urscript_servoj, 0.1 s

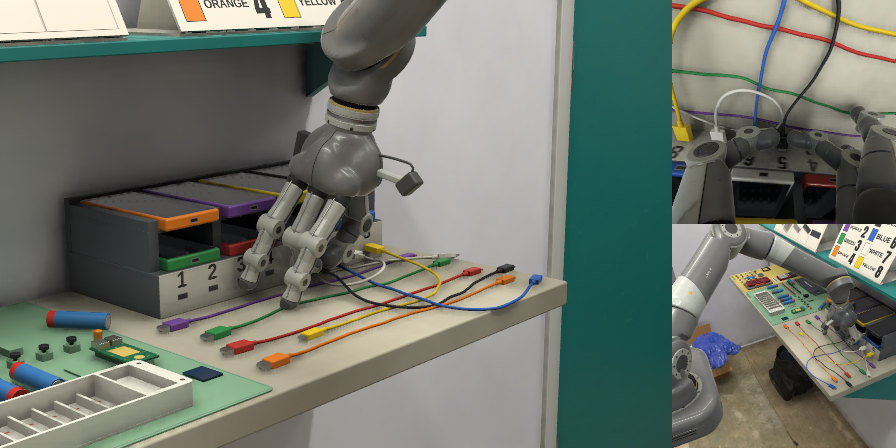R joints -50 60 -49 88 -103 -54 71, 705 209 23, 22 7 -97, -20 98 3, 8, tips 0 -17 159, 30 95 176, 0 14 160, -30 95 176. Torso joints 781. Camera -204 1061 352, 70 -68 -22, -70 -72 -1
servoj([-0.8748, 1.0492, -0.8635, 1.5425, -1.8040, -0.9349, 1.2363])
rq_move(242)
set_thumb([0.000, -0.017, 0.159])
set_index([0.030, 0.095, 0.176])
set_middle([0.000, 0.014, 0.160])
set_ring([-0.030, 0.095, 0.176])
set_torso([0.781])

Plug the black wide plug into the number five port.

servoj([-0.8805, 1.0650, -0.8734, 1.5231, -1.8162, -0.9331, 1.2580])
rq_move(255)
set_thumb([0.000, -0.003, 0.149])
set_middle([0.000, -0.008, 0.147])
set_ring([-0.030, 0.094, 0.176])
